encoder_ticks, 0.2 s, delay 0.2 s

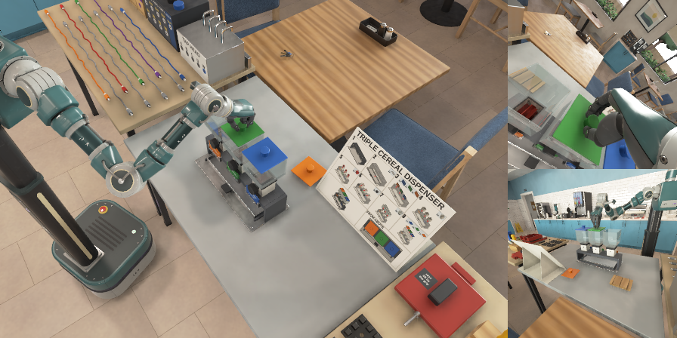R joints -13 58 43 99 55 -78 0, 420 -591 328, 4 -8 -100, 95 -29 6, 17, tips 15 30 124, 23 60 125, 7 63 126, -10 43 55, -22 42 51. Torso joints 792. Base. Camera -283 -1125 1320, 48 33 -82, 57 -82 0
1898,2712,2542,3169,2675,1161,2047,17,15,30,124,23,60,125,7,63,126,-10,43,55,-22,42,51,792,0,0,2048

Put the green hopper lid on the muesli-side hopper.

1896,2704,2537,3167,2670,1171,2043,1,14,40,122,23,57,125,6,55,123,-10,43,56,-21,42,51,792,0,0,2048
